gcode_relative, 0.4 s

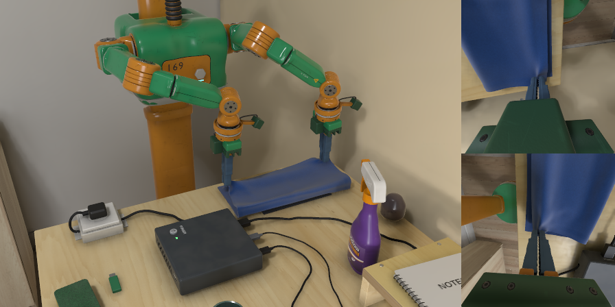R 329 24 787, -12 0 -99, 99 -2 -12, 2. L 337 318 787, -13 12 -98, -99 2 13, 3. Camera 1252 -361 1420, -80 35 -49, 41 91 -2

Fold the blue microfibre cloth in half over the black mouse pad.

T1 G91 G1 X-4.1 Y0.0 Z-17.9 A0.1 B0.7 C0.0 S3.6
T2 G91 G1 X-4.0 Y0.9 Z-18.2 A-0.1 B1.1 C0.0 S3.8
